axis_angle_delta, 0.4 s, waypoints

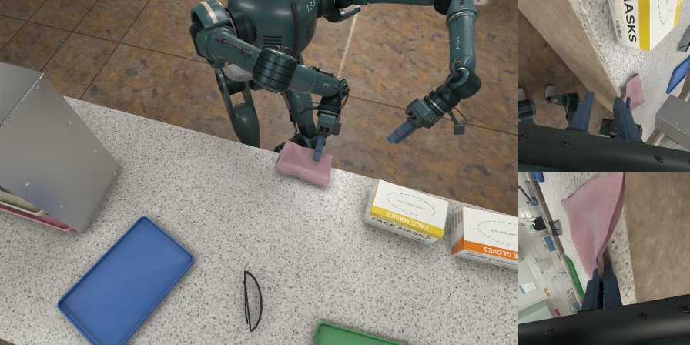R 446 -80 20, 63 -61 -48, -35 33 -88, 3. L 529 114 95, -1 -66 -75, -1 -75 66, 29. Camera 806 -447 891, -40 19 -89, 46 89 -1

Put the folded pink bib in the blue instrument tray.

right position: 1.2 -2.2 8.7; rotation: 0.37 0.34 -0.86 0.5; gripper: 0.0
left position: 0.0 0.0 0.0
